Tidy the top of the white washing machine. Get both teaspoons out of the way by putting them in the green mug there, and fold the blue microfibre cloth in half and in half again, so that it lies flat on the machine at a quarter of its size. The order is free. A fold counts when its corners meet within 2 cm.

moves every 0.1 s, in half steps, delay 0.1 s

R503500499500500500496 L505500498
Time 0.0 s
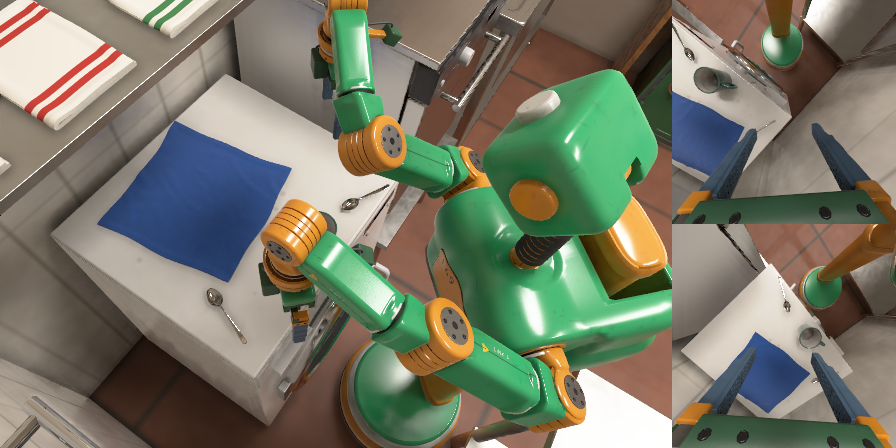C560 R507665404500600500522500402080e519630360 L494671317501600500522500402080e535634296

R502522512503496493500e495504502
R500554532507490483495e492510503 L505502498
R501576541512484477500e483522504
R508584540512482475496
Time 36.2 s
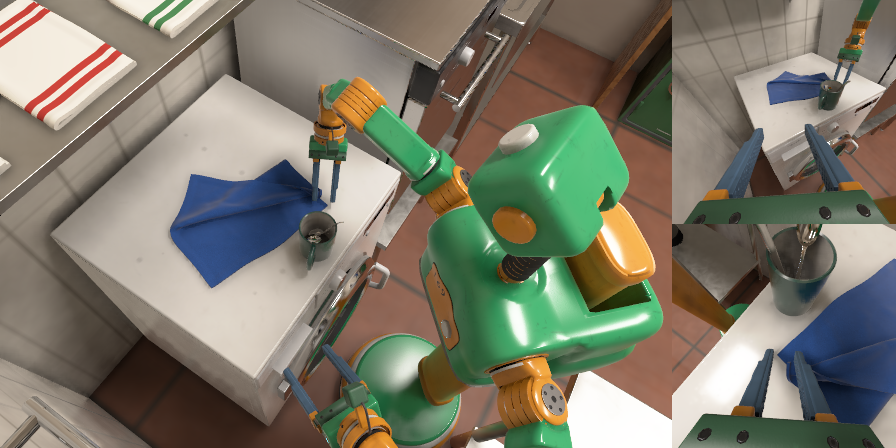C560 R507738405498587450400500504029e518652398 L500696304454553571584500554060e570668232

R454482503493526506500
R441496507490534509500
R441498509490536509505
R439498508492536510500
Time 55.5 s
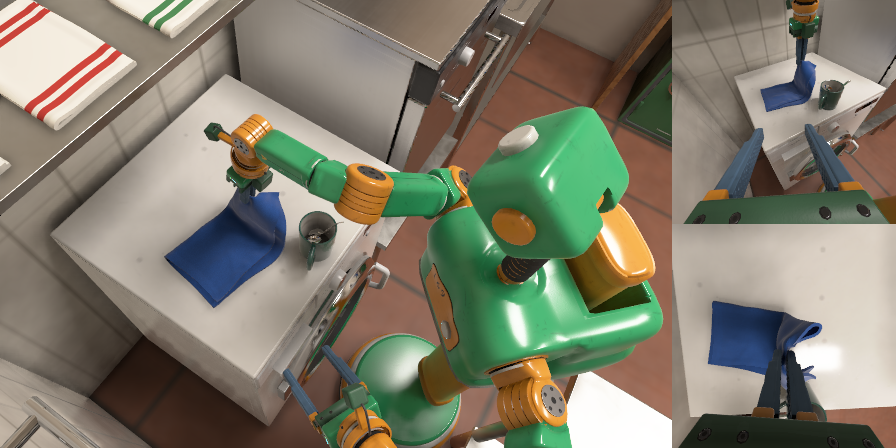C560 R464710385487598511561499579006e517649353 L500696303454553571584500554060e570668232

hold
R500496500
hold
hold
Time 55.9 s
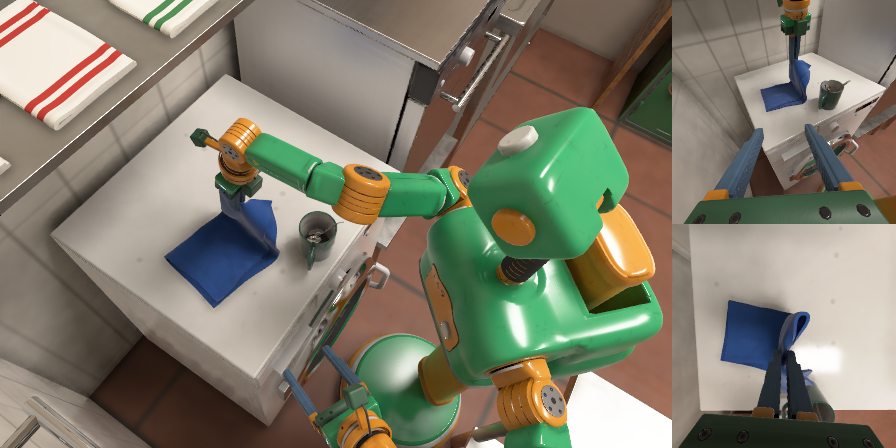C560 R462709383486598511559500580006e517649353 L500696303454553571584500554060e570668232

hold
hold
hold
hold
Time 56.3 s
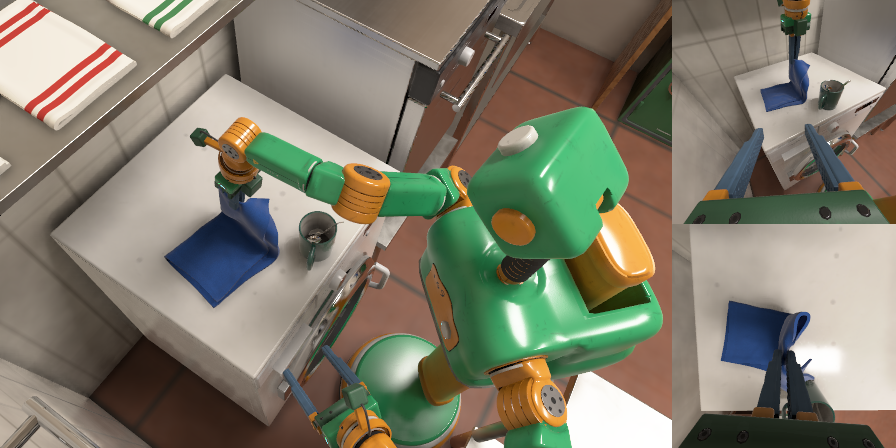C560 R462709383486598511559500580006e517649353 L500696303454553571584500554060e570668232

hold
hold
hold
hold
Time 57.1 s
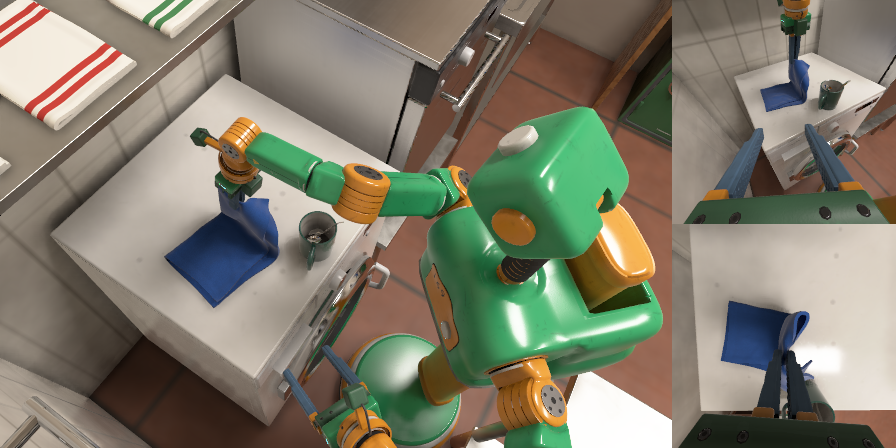C560 R462709383486598511559500580006e517649353 L500696303454553571584500554060e570668232

hold
hold
hold
hold
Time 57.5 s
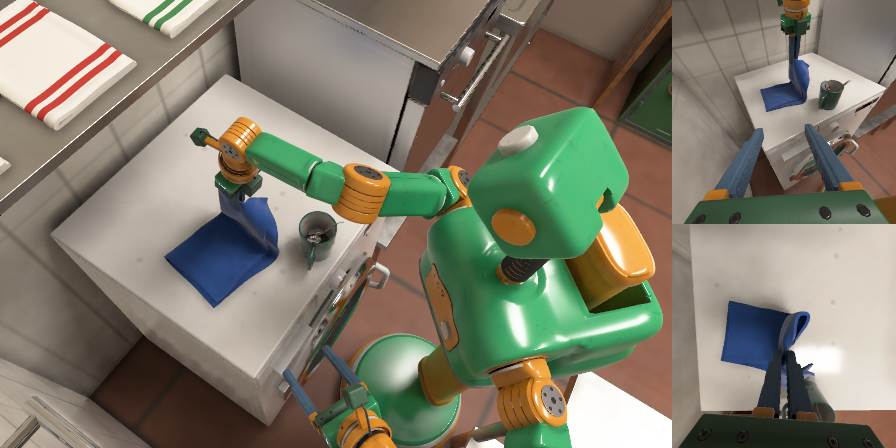C560 R462709383486598511559500580006e517649353 L500696303454553571584500554060e570668232

hold
hold
hold
hold
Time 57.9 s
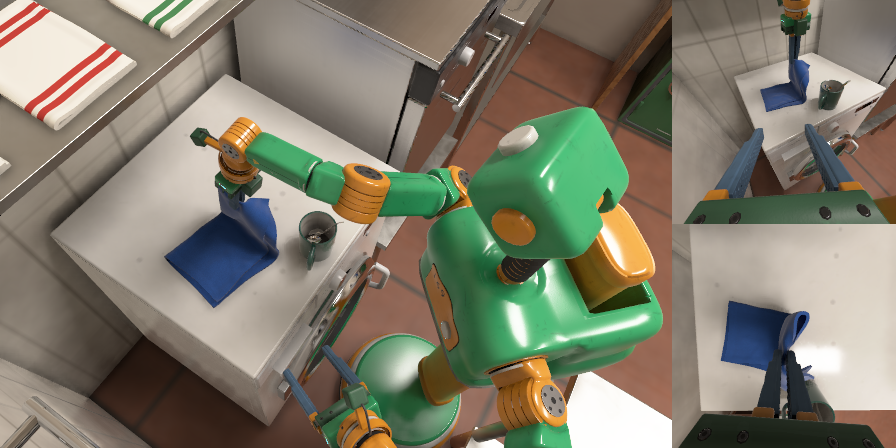C560 R462709383486598511559500580006e517649353 L500696303454553571584500554060e570668232

hold
hold
hold
hold
hold
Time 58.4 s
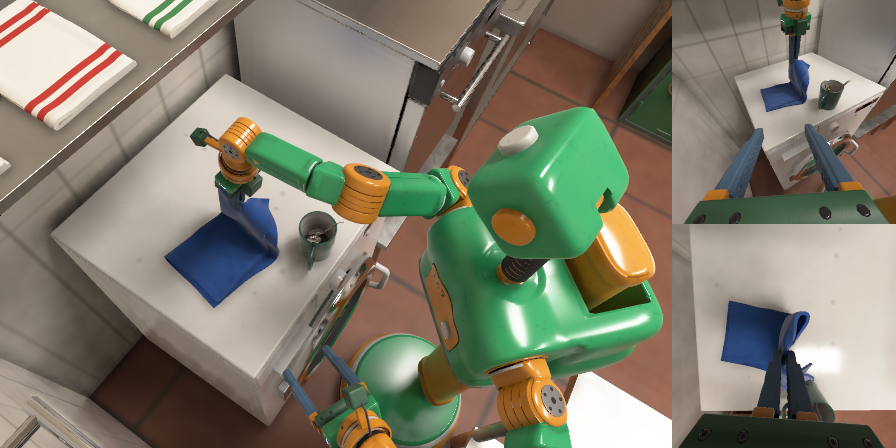C560 R462709383486598511559500580006e517649353 L500696303454553571584500554060e570668232

hold
hold
R499502497500498500500
R480512475503494503500
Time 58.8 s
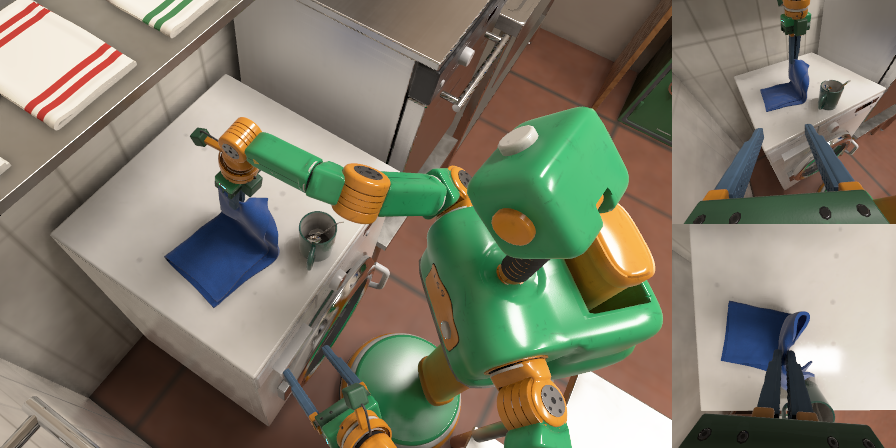C560 R462709383486598511559500580006e517649353 L500696303454553571584500554060e570668232

R459526451505490509500
R451536439507488514500
R451544439509490516500
R457550446509494516500
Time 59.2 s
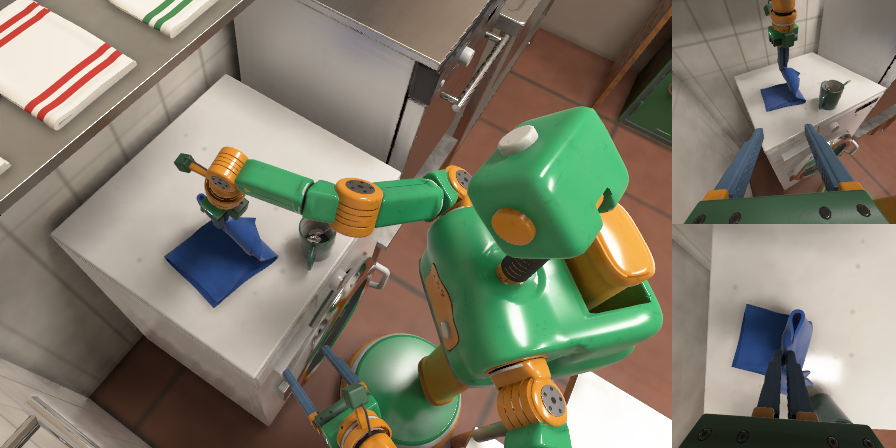C560 R453715373479597515554499584006e516654351 L500696303454553571584500554060e570668232

R463556453509496516500
R470558462508496518500
R475556471507498516500
R483552478506500513500
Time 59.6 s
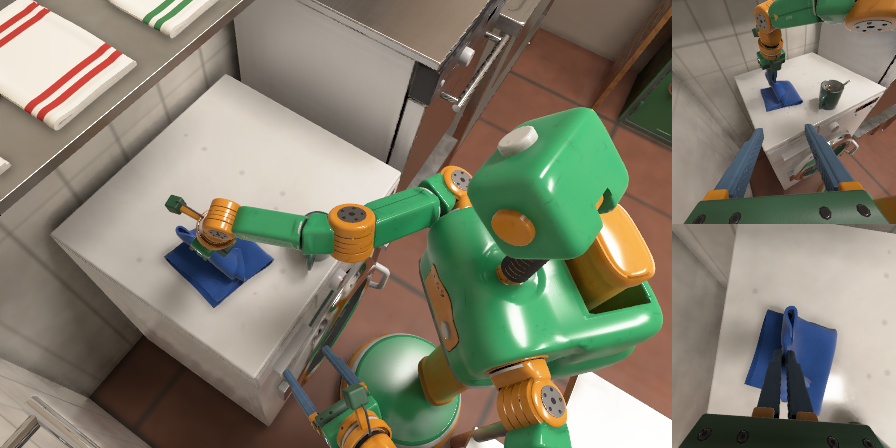C560 R445727363468593521552499586006e515664345 L500696303454553571584500554060e570668232

R485550483504500512500
R489548485503498510500
R491544486503498508514
R491528486501500507500
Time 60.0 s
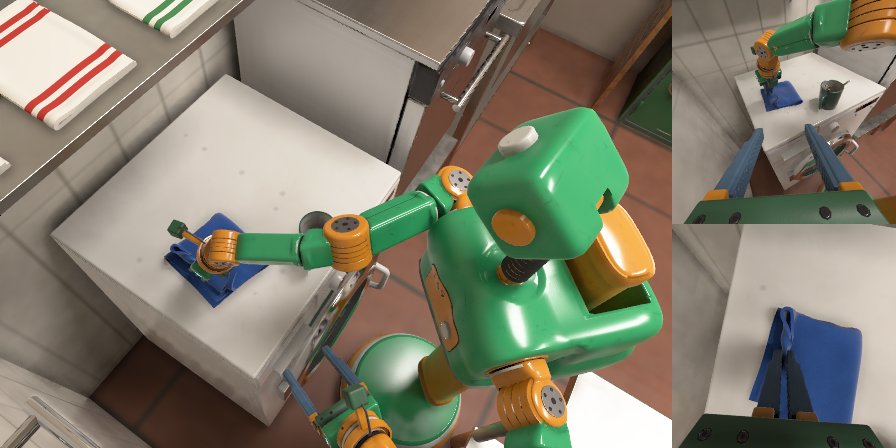C560 R442738359462589524552499586010e515670344 L500696303454553571584500554060e570668232

R493508486499500504515
R493500486
R493500486500500500515
R493502486
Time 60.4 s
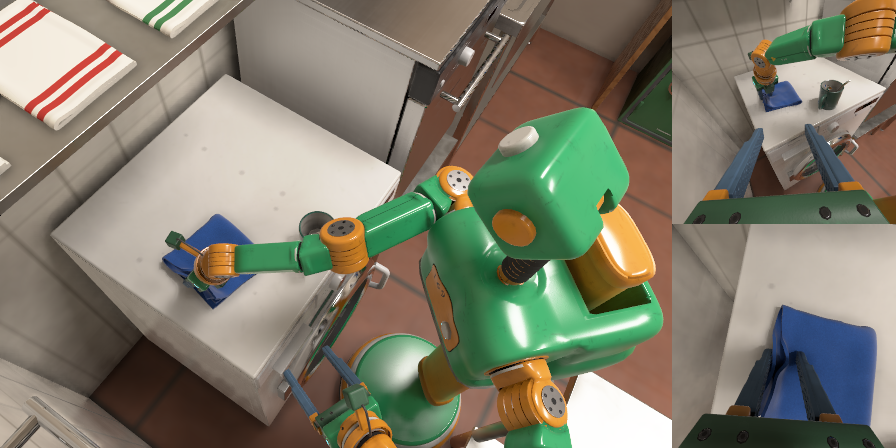C560 R439740356460588525552500585045e514675345 L500696303454553571584500554060e570668232

R494500489
R499500493
hold
hold
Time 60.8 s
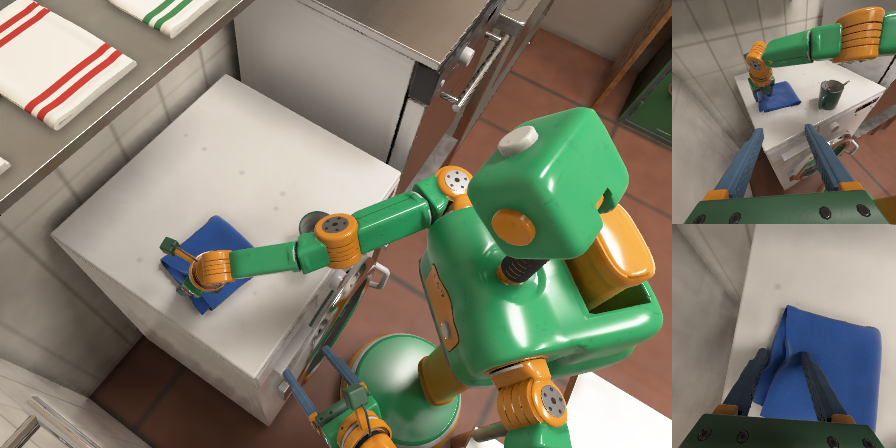C560 R438740354460588525552499585050e512678348 L500696303454553571584500554060e570668232

hold
R504474501500500500504
R504452501498496499506
R510460496499484497500
R517480490500472494500e510462487
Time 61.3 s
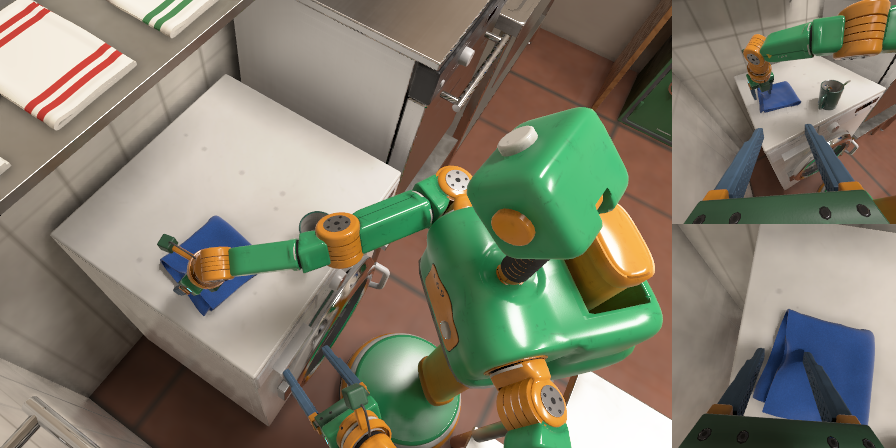C560 R438734353460589523550500587056e513672346 L500696303454553571584500554060e570668232

R520492487499466491500
R519494486499464491505
R519492486500464489500
R519492484500464489500
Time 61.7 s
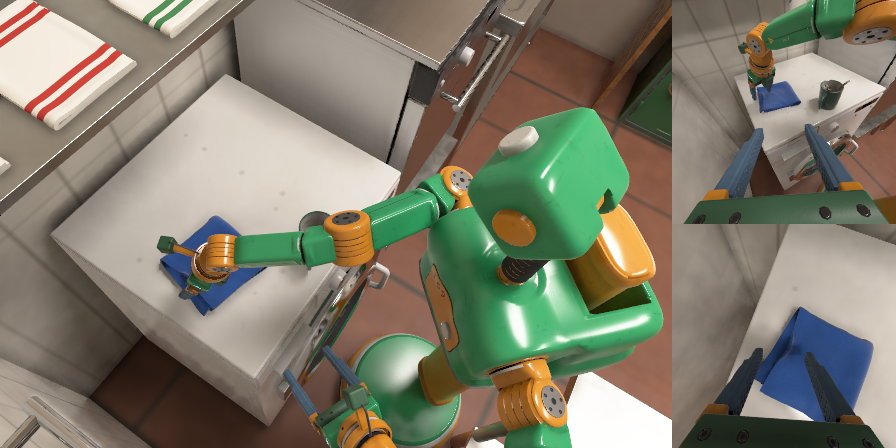C560 R441732350460590514530498596061e515667344 L500696303454553571584500554060e570668232

R521492485497466490500
R521492485497466490504
R519492484497464490500
R519492486499464491503
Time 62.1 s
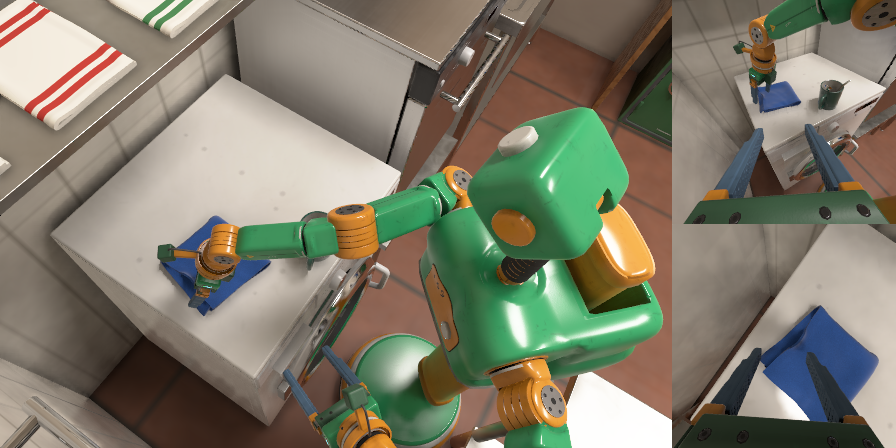C560 R444730346464593504504497600065e516662345 L500696303454553571584500554060e570668232

R520492487500464489500e495500507
R520492487500464489500e495504507
R519492484497464490500e492504510
R519492486497468490500e493508508
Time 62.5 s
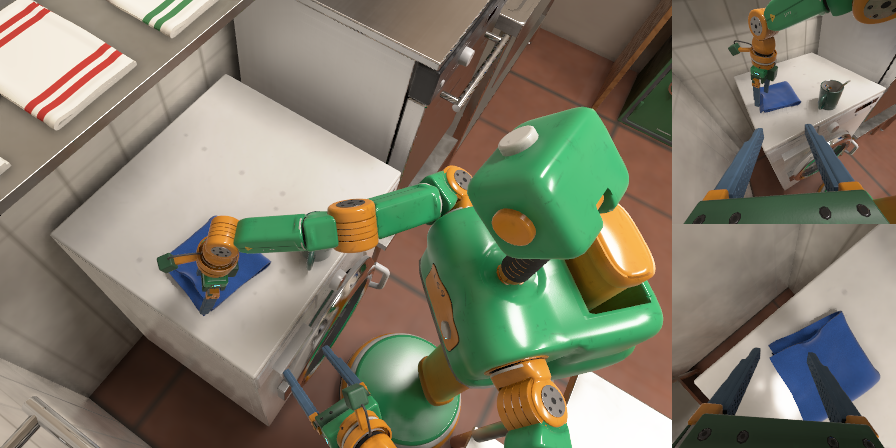C560 R448728342471596495476498597068e516660346 L500696303454553571584500554060e570668232

R514494493498480495500
R506498500499492497503
R504500501
hold
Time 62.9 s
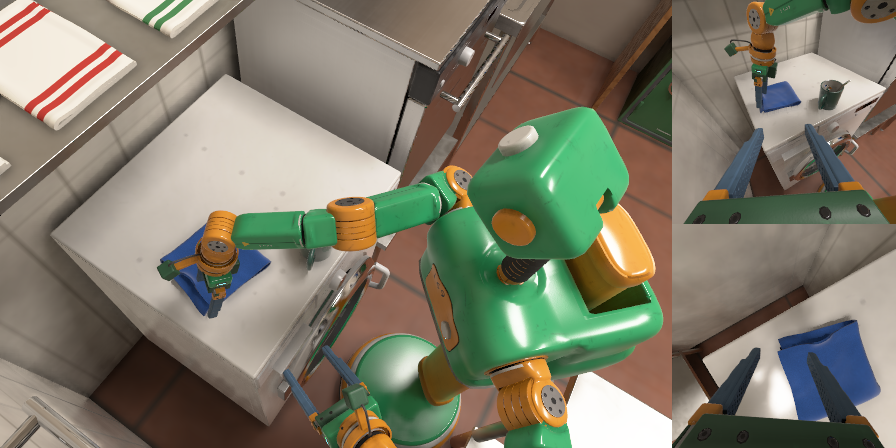C560 R450727340476597490461500592070e515660347 L500696303454553571584500554060e570668232

hold
hold
R503500503
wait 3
R503504520500514500495
R500508537500530500490
